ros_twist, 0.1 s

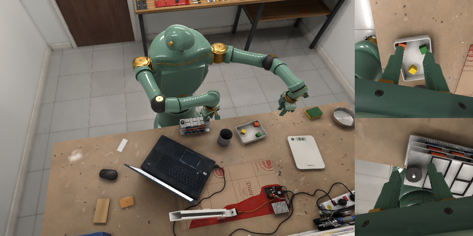R 436 89 881, 0 0 -100, 34 -94 1, 40. L 553 484 980, 0 0 -100, 95 -30 0, 31. Base. Camera 1082 -277 2036, -51 13 -85, 25 97 0

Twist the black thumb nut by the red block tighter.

right_twist: {linear: {x: 0.000, y: -0.010, z: 0.087}, angular: {x: 0.00, y: 0.00, z: 0.18}}
right_gripper: {position: 0.040}
left_twist: {linear: {x: 0.000, y: 0.000, z: 0.000}, angular: {x: 0.00, y: 0.00, z: 0.00}}
left_gripper: {position: 0.031}
cmd_vel: {linear: {x: 0.000, y: 0.000}, angular: {z: 0.00}}
